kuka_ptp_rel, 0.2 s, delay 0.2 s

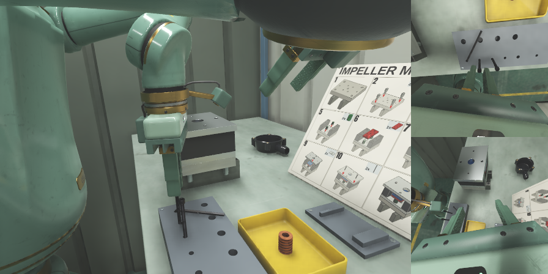R joints 85 40 -67 84 -92 101 84, 510 -117 248, -23 67 -71, 95 32 0, 70. L joints 108 -12 -110 99 119 -80 114, 313 -113 107, 0 0 -100, -30 -95 0, 17. Torso joints 305. Base. Camera 265 -479 287, 26 92 -27, 95 -29 -7

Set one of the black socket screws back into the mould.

R: PTP_REL {A1 0.00, A2 0.00, A3 -0.01, A4 -0.05, A5 0.01, A6 0.02, A7 -0.05}
L: PTP_REL {A1 -0.30, A2 -0.07, A3 -0.28, A4 0.02, A5 -0.42, A6 0.24, A7 0.09}
L: GRIP(0.0)
